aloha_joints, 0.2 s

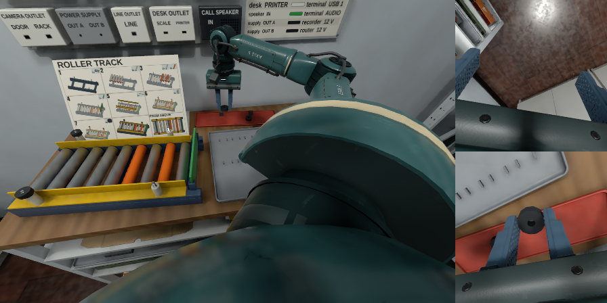R joints 69 83 -60 90 -93 100 -114, 402 -524 131, 0 -1 -100, 86 50 0, 29. L joints -25 132 30 98 127 -84 25, 433 341 257, 0 0 -100, 0 100 0, 110. Torso joints 323. Base. Head -56 45. Camera 75 -67 453, 40 -58 -71, -83 -56 0
[-0.434, 2.296, 0.522, 1.702, 2.210, -1.465, 0.440, 1.00, 1.211, 1.446, -1.042, 1.570, -1.621, 1.744, -1.989, 0.26, 0.323, 0.000, 0.000, 0.000, -0.971, 0.786]

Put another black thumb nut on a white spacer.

[-0.435, 2.295, 0.521, 1.704, 2.209, -1.462, 0.441, 1.00, 1.310, 1.309, -1.071, 1.591, -1.633, 1.823, -2.127, 0.14, 0.324, 0.000, 0.000, 0.000, -0.968, 0.786]
